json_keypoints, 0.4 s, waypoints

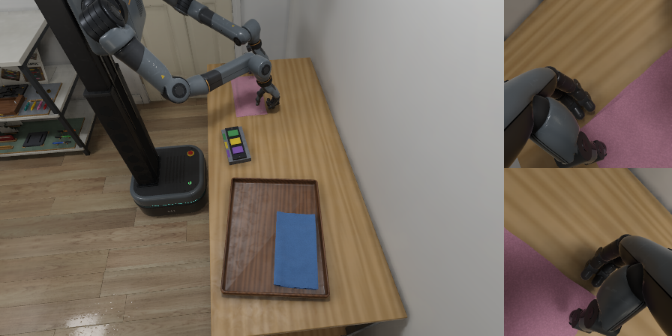R 594 -111 39, -37 0 -93, 93 8 -37, 43, tips 17 17 124, 26 76 125, 6 76 124, -13 41 66. L 584 121 39, -38 0 -93, -92 8 37, 42, tips 17 -17 123, 26 -76 125, 6 -76 125, -13 -40 67. Base. Camera 437 -1127 953, 6 58 -81, 99 -11 -1
{"right": {"points": [638.8, -110.5, 150.4, 565.4, -113.3, 50.4, 623.4, -108.4, 27.3], "thumb": [16.9, 16.9, 123.7], "index": [26.2, 75.7, 124.6], "middle": [5.6, 76.3, 124.4], "ring": [-13.1, 40.6, 66.3]}, "left": {"points": [629.5, 120.4, 150.0, 555.8, 123.3, 50.5, 613.1, 118.2, 27.2], "thumb": [17.0, -17.4, 123.5], "index": [26.2, -76.1, 124.6], "middle": [5.6, -75.9, 124.6], "ring": [-13.1, -40.0, 66.5]}, "base": [0.0, 0.0, 0.000]}

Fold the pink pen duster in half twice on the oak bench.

{"right": {"points": [636.0, -110.7, 178.1, 569.9, -113.8, 73.3, 628.7, -108.9, 54.4], "thumb": [17.0, 17.0, 123.8], "index": [26.3, 75.4, 124.4], "middle": [5.6, 76.2, 124.4], "ring": [-13.2, 40.7, 66.7]}, "left": {"points": [626.2, 120.2, 178.0, 560.0, 122.8, 73.3, 618.7, 117.7, 54.4], "thumb": [17.0, -18.7, 123.5], "index": [26.0, -76.3, 124.5], "middle": [5.6, -76.4, 124.3], "ring": [-13.3, -40.0, 66.7]}}
